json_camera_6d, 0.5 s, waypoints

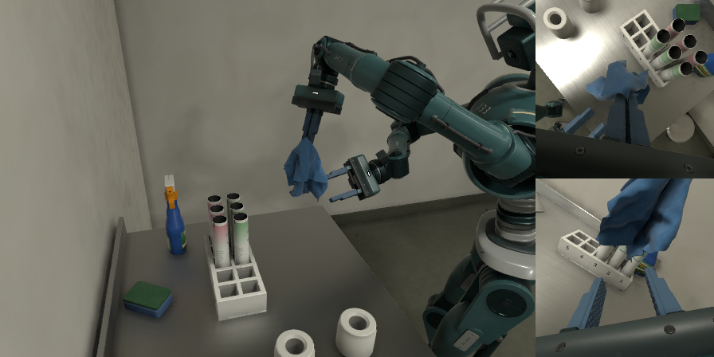R 164 26 984, -92 30 -23, -36 -90 24, 49. L 96 -93 894, -24 97 10, -83 -26 50, 2. Camera 668, 0 -89 -46
{"right": {"position": [0.164, 0.026, 0.984], "rotation": [0.138, -0.303, -0.943, -0.357, -0.903, 0.238], "gripper": 0.049}, "left": {"position": [0.096, -0.093, 0.894], "rotation": [-0.509, -0.034, -0.860, -0.827, -0.260, 0.499], "gripper": 0.002}}

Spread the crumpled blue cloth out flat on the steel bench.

{"right": {"position": [0.164, 0.026, 0.984], "rotation": [0.137, -0.305, -0.942, -0.357, -0.902, 0.241], "gripper": 0.049}, "left": {"position": [0.096, -0.093, 0.894], "rotation": [-0.511, -0.035, -0.859, -0.825, -0.260, 0.501], "gripper": 0.000}}
